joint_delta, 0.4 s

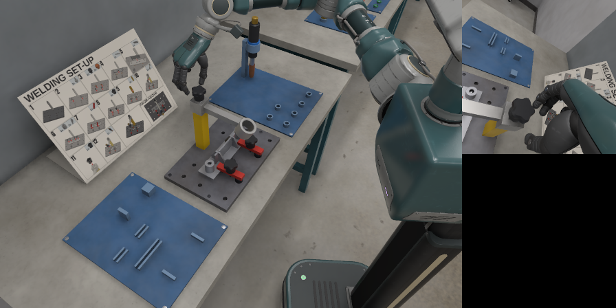R joints 116 73 -114 93 115 -57 -29, 546 -320 234, 0 1 -100, 73 69 0, 38, tips 15 20 124, 25 76 126, 7 71 125, -10 40 65, -21 39 59. Torso joints 686. Base. Camera 398 472 860, 3 -65 -76, -100 -6 1

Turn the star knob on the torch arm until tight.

R524491485590442531614501t501500500i499497500m499502500r500500500l500500500 B500499500
